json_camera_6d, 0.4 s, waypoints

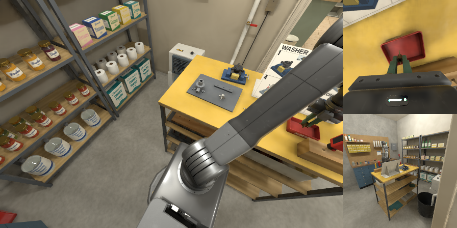R 657 41 638, 0 58 81, 73 56 -40, 14. Base. Head 29 54. Camera 1518, 0 -58 -81
{"arm": {"position": [0.657, 0.041, 0.638], "rotation": [0.685, -0.590, 0.427, 0.728, 0.559, -0.396], "gripper": 0.014}, "base": [0.000, 0.000, 0.000], "head": [0.500, 0.950]}

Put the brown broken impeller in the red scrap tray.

{"arm": {"position": [0.655, 0.062, 0.667], "rotation": [0.673, -0.601, 0.432, 0.740, 0.550, -0.388], "gripper": 0.000}, "base": [0.000, 0.000, 0.000], "head": [0.498, 0.948]}
